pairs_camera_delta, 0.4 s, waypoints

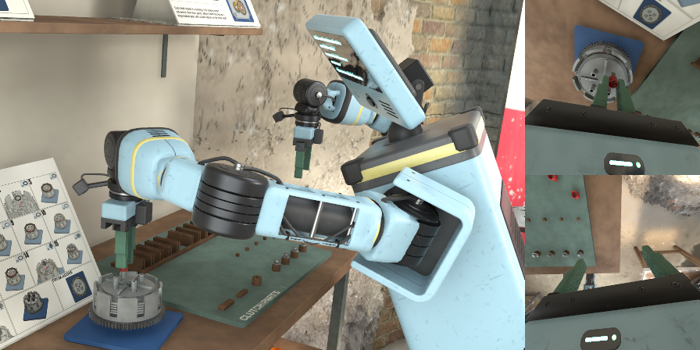R 107 -15 1843, -9 97 23, 23 -21 95, 100. L -256 156 1266, -8 97 24, 23 -21 95, 15. Base. Camera 602, 9 -97 -24

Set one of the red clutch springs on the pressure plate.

L: position x=+1 y=+2 z=+1 grip=-15 | base forward=+0 left=+0 turn_left=+0.0
